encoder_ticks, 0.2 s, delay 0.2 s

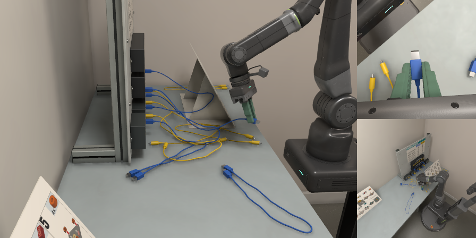R joints -5 19 102 15 76 -146, 362 18 139, -31 22 -92, 58 82 0, 15. Torso joints 437. Base. Camera 713 1087 613, -9 -91 -40, -100 9 2
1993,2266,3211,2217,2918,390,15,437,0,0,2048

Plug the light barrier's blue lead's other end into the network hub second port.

2049,2181,3079,2251,3101,564,0,437,0,0,2048
